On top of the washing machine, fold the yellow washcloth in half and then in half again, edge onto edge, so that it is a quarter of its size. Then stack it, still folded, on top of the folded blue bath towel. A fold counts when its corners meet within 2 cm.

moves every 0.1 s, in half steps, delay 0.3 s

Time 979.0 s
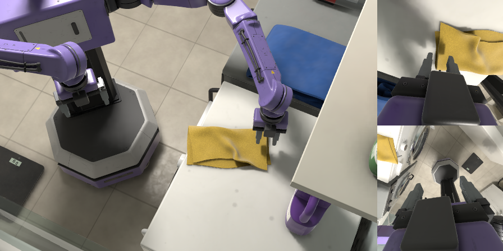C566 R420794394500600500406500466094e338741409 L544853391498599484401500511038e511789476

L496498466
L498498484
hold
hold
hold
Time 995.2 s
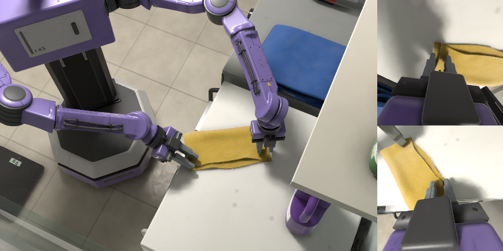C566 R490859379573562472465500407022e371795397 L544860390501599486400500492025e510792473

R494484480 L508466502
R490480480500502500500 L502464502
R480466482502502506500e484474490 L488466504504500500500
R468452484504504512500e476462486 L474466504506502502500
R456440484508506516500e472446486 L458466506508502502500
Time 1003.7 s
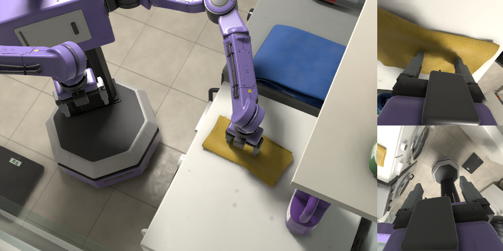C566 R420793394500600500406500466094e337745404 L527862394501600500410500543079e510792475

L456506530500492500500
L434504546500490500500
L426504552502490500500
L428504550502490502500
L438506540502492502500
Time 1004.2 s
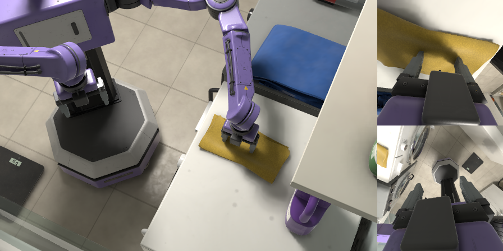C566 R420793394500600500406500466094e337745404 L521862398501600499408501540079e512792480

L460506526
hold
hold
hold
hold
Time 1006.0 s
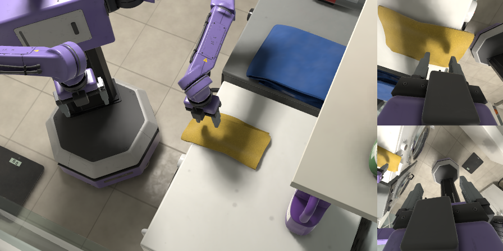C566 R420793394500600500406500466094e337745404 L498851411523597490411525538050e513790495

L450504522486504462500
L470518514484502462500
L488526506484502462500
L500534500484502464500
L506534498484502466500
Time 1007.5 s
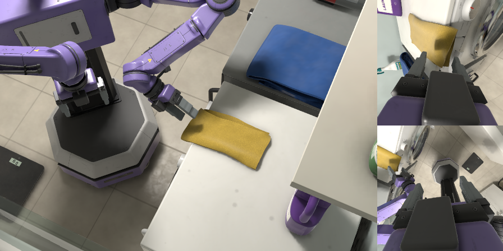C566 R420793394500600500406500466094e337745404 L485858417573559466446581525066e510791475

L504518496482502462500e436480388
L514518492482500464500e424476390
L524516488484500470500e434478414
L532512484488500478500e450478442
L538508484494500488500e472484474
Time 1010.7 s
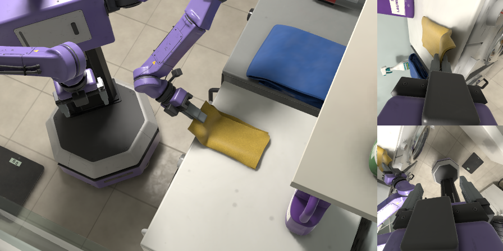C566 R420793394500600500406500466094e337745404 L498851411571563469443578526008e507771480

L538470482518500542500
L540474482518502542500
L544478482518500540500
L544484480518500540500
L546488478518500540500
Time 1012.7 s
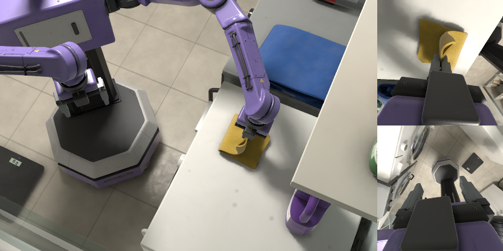C566 R420793394500600500406500466094e337745404 L530849397491599504409490541008e507778471

L512518498
L514526496
L514526496
L512526496
L510524498
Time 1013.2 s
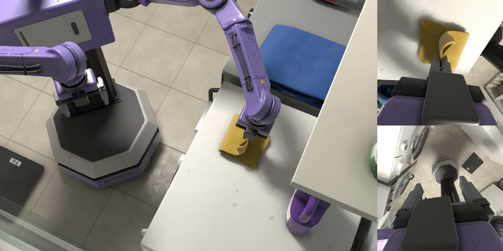C566 R420793394500600500406500466094e337745404 L532852396491599505409490541008e507779470

L506516498
hold
hold
hold
L500498500500500500536
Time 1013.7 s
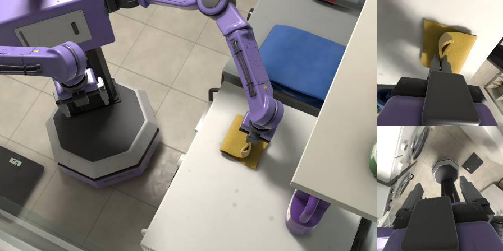C566 R420793394500600500406500466094e337745404 L534856396491599504409490541008e506781468

L502498500
L504498498
L504498498
L504498498
L504496498
L506488498
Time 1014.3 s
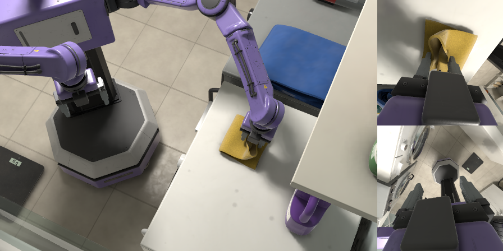C566 R420793394500600500406500466094e337745404 L534856395491599504409490541044e506781468

L508478496e498500498
L508470496e500500494
L508468496500500500512
L506468496
L502466496500500498500
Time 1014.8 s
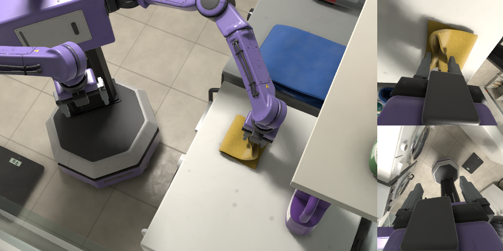C566 R420793394500600500406500466094e337745404 L536852395491599504409490541045e506781467

L492458498498500492500
L482448498496500488500
L476448500494500486500
L476452500494500488500
L484470500496500492500
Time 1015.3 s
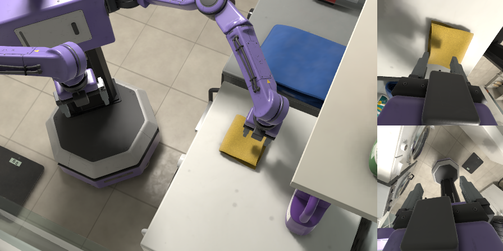C566 R421794394500600500406500466094e337745404 L535843394496600503409495541056e506777469

hold
hold
hold
L500522500500500500494
L498546502
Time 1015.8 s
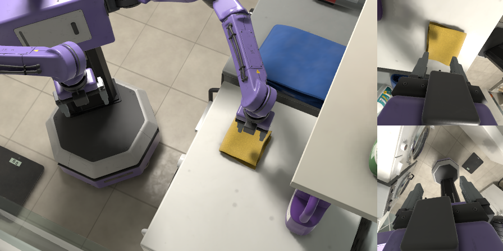C566 R420794394500600500406500466094e337745404 L532838394500600500409500541056e506773473

L498568504
L500572504e508528500
L500564504e508528500
L500552502
L498542502
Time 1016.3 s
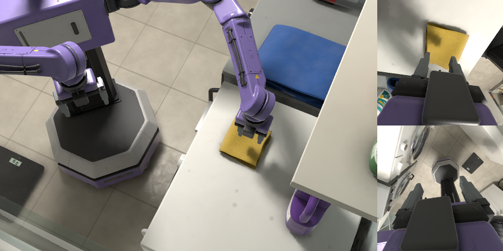C566 R420794394500600500406500466094e337745404 L532849394500600501409500541050e507777472

L498538500
L498538500
L498534502
L480524510
L460512520
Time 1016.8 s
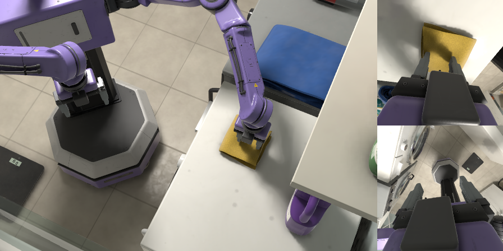C566 R420793394500600500406500466094e337745404 L532859395500600500409500541050e507781471

L442504528
L434504532
L430504534
L430506534e508496538
L428504534e508500538
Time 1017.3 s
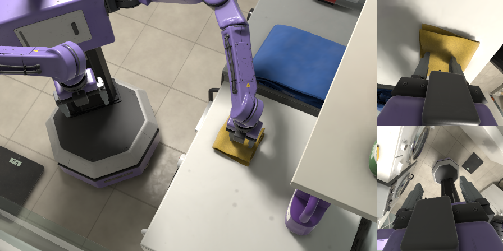C566 R420793394500600500406500466094e337745404 L524860398501600500409501541050e509779477

L430504534e508504536
L436504532e506502530
L446506526
L466504518
hold
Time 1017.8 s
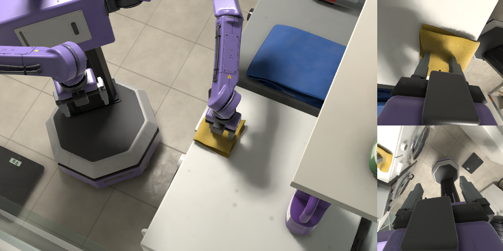C566 R420793394500600500406500466094e337745404 L508860406501600500409501541050e510779485

L494504504
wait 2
L496504502
L494500504
L494480504
L494458504500500500528
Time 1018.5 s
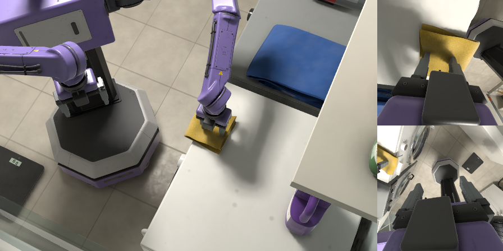C566 R420793394500600500406500466094e337745404 L505860407501600500409501541050e511779487

L490442506498500494500
L480442510494500486500
L468458516490502476500
L458476520486502466500
L452490524482502460500e498496522
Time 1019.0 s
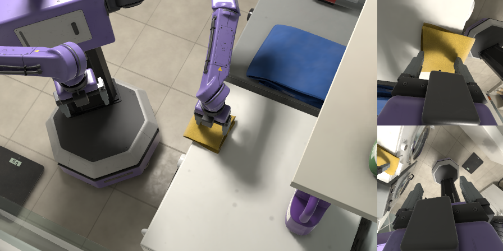C566 R421794394500600500406500466094e337745404 L503853408502600499409502541078e510776490

L450494524480502458500e498492514
L454500524480502458500e496488500
L462506518480502458500
L472516514482500460500
L484522508482500460500
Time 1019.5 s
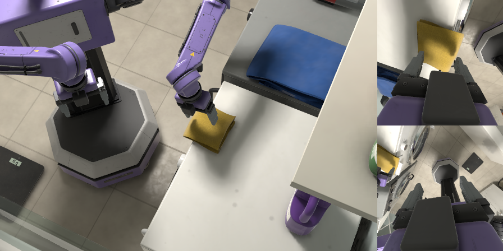C566 R420793394500600500406500466094e337745404 L494849413529595487414532540078e510774494

L492526504482500458500
L498530502480500458500
L498532502480500458500e466482398
L496530502482500462500e464494396
L496520500486502474500
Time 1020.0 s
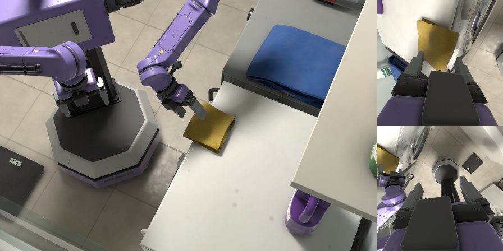C566 R420793394500600500406500466094e337745404 L489854415559576473432565533078e505767481

hold
hold
L500500502
hold
L500502500500498498500
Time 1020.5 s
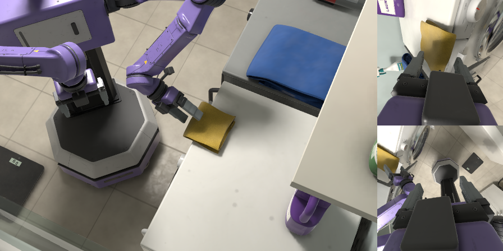C566 R420794394500600500406500466094e337745404 L489858415571561466445579526078e501766467

L508508496496498488500
L516516492490500476500
L522520490484500466500
L520520490484502466500
L512514492488502476500
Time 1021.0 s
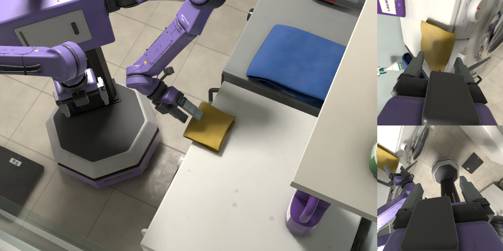C566 R420793394500600500406500466094e337745404 L490858415574558466447581525078e498767463

hold
hold
L500500502500500500478
hold
hold
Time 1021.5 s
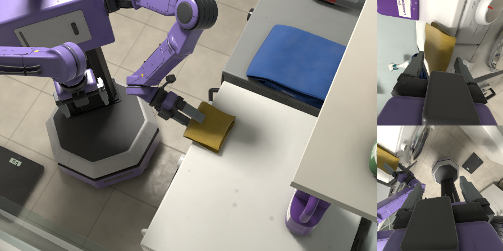C566 R420793394500600500406500466094e337745404 L493862413583541461463591518078e493771451

hold
L500500500500500500478
L502502500
L502502500500500500490
L502504498500500500490
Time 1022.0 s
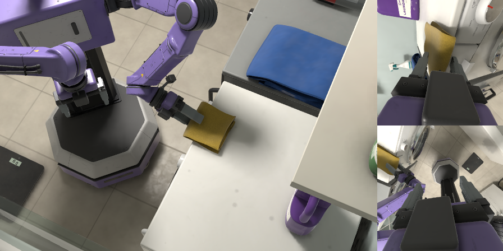C566 R420794394500600500406500466094e337745404 L493862414583541461463591518041e493771451

L502504498500500500490
L502502498500500500490
L502502500500500500491
L502502500500500500491
L500502500500500500491
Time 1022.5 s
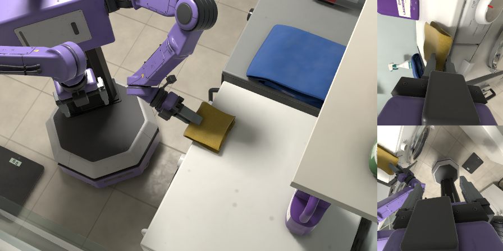C566 R420793394500600500406500466094e337745404 L493862413583541461463591518017e493771451

L500502500500500500492
L500502500500500500492
L502502500500500500493
hold
hold
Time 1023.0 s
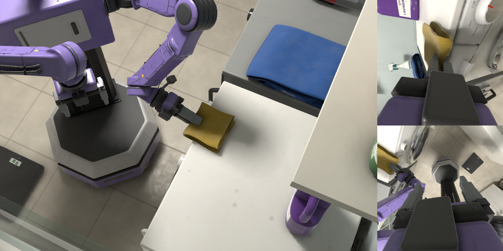C566 R420793394500600500406500466094e337745404 L493862413583540461464592518014e492771451

hold
L506482500506498514500e528480550
L510464498514498526500e546464594
L512448496518498538500
L514444494518500540500
L516440492518500540500
L522440490518500540500
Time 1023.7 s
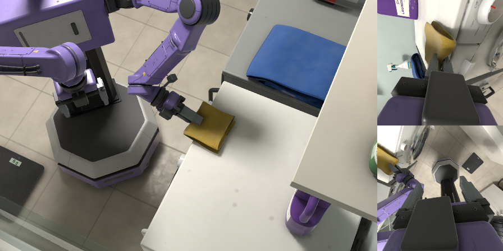C566 R420794394500600500406500466094e337745404 L494859413579549464456587522014e499766464

L528440490518500540500e530518616
L534442490518500540500e526530598
L538444492518500540500e518532574
L542444494518500538500e514530556
L550440498518500536500e516542546
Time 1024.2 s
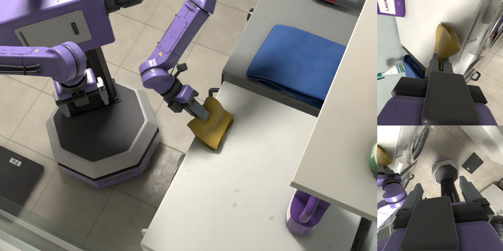C566 R420793394500600500406500466094e337745404 L500845411557578474430563533013e507766491

L562436506516500532500e516552538
L578434516514500526500e518564538
L590434526510500522500e512554530
L598434534510500518500e508542524
L600436538510500518494e504526514
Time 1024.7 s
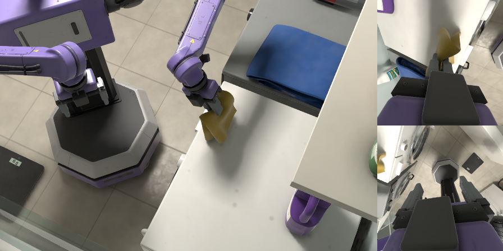C566 R420794394500600500406500466094e337745404 L510833411536592483417539539013e510777502

L602442542510500516494
L606452546508498512494
L610466554506498506500
L612480560
L612490566
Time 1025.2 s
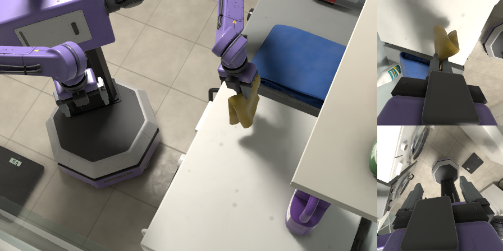C566 R420793394500600500406500466094e337745404 L534818420520597490412523542010e511783506

L612494566
L610498568
L610498568
L610498568
L610498568e502494488
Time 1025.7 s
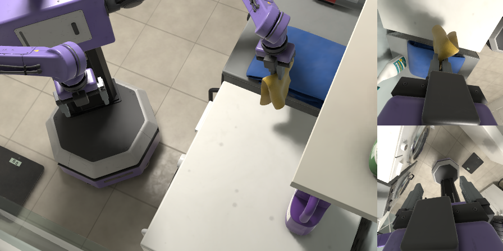C566 R420793394500600500406500466094e337745404 L558815433518598491412520542010e511787510

L604500572
L592504576
L572506568
L552508558
L530506534
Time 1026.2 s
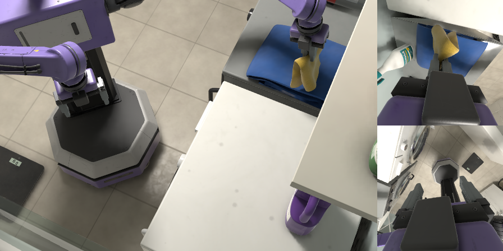C566 R420794394500600500406500466094e337745404 L581815449518598491412520542010e512787508

hold
hold
L500498500
hold
hold
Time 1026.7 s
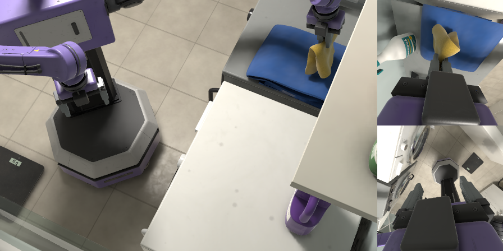C566 R420793394500600500406500466094e337745404 L588817456520598491412521542010e512787508

L498498500500500502500
hold
L500506494
L504520482
L500534482498500496500
L488538492496500490500
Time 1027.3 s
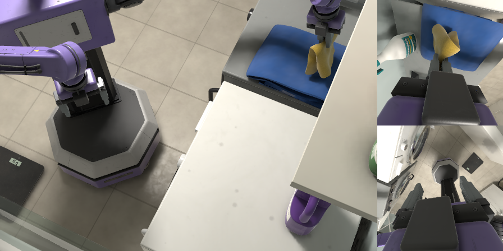C566 R420793394500600500406500466094e337745404 L588817456519598491412521542010e512787508

L472534508492500482500
L462528520488500478500e482610576
L458526526488500476500
L458524532488500474500
L458524532486500472500
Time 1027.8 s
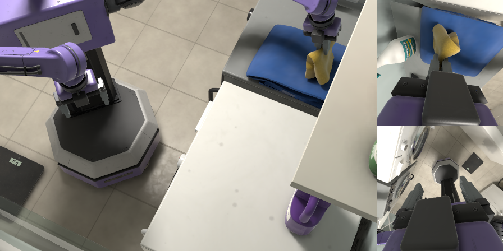C566 R421794394500600500406500466094e337745404 L585823455526596489413528541011e511799516

L460526532486500470500
L462530530486500470500
L462532530486500470500
L464534526486500470500e422596534
L468534524486500472500e420582532
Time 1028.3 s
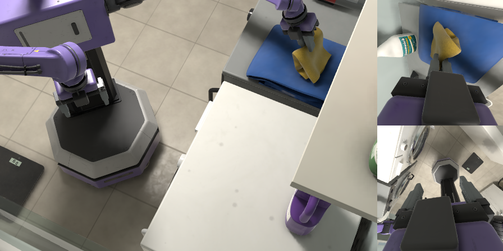C566 R420793394500600500406500466094e337745404 L576830462547586478423552537011e500823529

L472534520488500474500e422560536
L476534518490500476500e426536546
L478534518490500476500e428522548
L480532516490500476500e430514548
L484526514490500480500e440508540
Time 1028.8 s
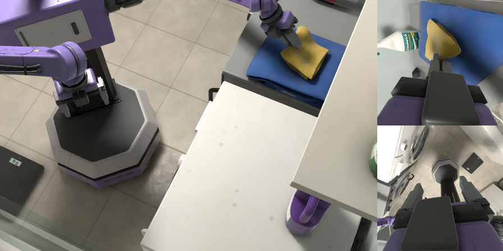C566 R420793394500600500406500466094e337745404 L569837467563572471435570530010e483838537

hold
hold
hold
hold
L496502502496500488500e482484524
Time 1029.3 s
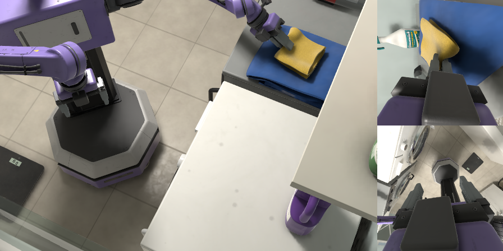C566 R420793394500600500406500466094e337745404 L566842470572561467445579526011e473840544

L492504504490500478500e468450556
L488506508486500468500e460418578
L486504508484500466500e468402574
L486504506484502466500e474404560
L486504502484502468500e482420542
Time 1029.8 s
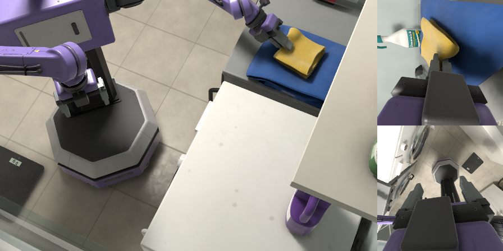C566 R420793394500600500406500466094e337745404 L565843470578552465453585522011e469833552

L488504500490504478500e490450522
Le494478510
hold
L498500500500500500500
hold
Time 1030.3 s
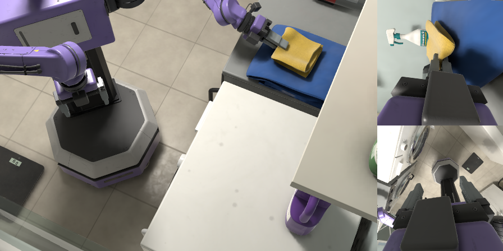C566 R420794394500600500406500466094e337745404 L563843471586533460471595514010e465819560

hold
L500496500500500500519
L502494500
L500500500
L502500500
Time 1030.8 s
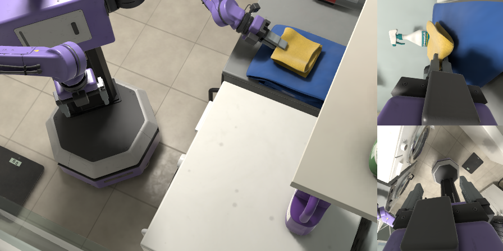C566 R420793394500600500406500466094e337745404 L563843471586532460471595514012e465819560

L502496500
L504494500
hold
hold
hold
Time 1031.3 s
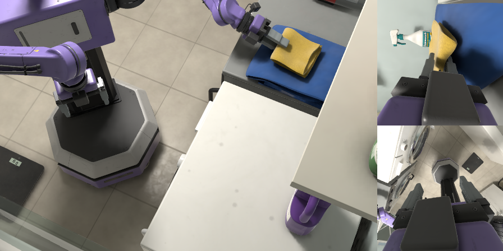C566 R420793394500600500406500466094e337745404 L563842471586532460471595514029e466818560

L488492502500494502512
L478486506502486504500
L468480510502480506500e496498502
L468478510502480506520e502490502
L470476510504482510500e512470504
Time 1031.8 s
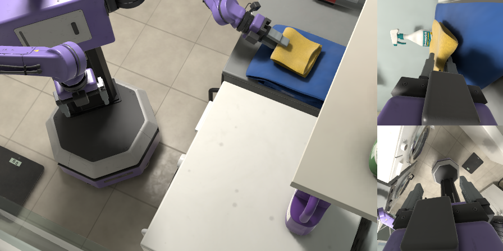C566 R421793394500600500406500466094e337745404 L561840472587534464469594513029e465818560

L474474506506484514500e522458504
L480470502508490522500e532446498
L486466496510496532500e538448494
L490460492512502538500e540450492
L490458492514504540500e546458482
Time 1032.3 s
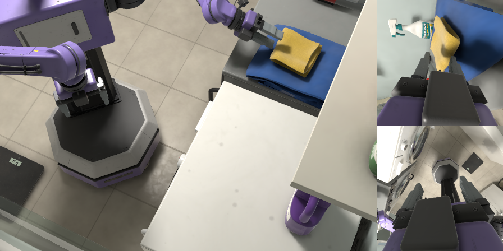C566 R420793394500600500406500466094e337745404 L555835473587542475460591512049e468811561

L490458490512504540500e548470478
L488458490512504540500e550476474
L488458490512504540500
L488458492512504540500
L490458492512504540500
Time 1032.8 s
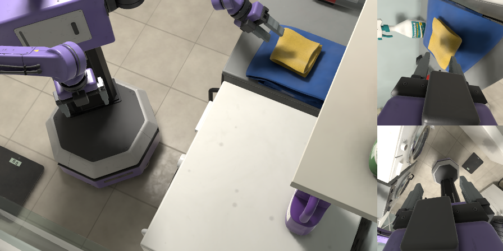C566 R420793394500600500406500466094e337745404 L553825472569570479434572522049e478803558

L490460492510504536500
L492472494508504526500
hold
hold
hold
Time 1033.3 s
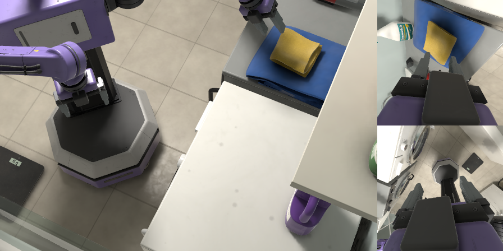C566 R420794394500600500406500466094e337745404 L551817470548586484419551529049e488796551

hold
L490480492502500506500
L478458486504500514500
L468432476508500522500
L464422474510500526500
L466428474508500524500
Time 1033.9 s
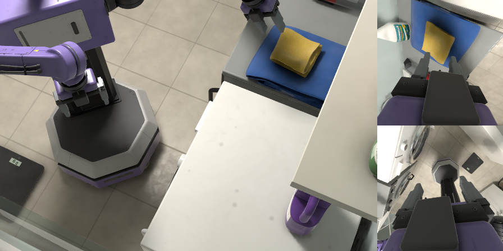C566 R420793394500600500406500466094e337745404 L550816470546588484418548529049e490794549

L472442480506500518500
L482466488504500512500
hold
L498496500
hold
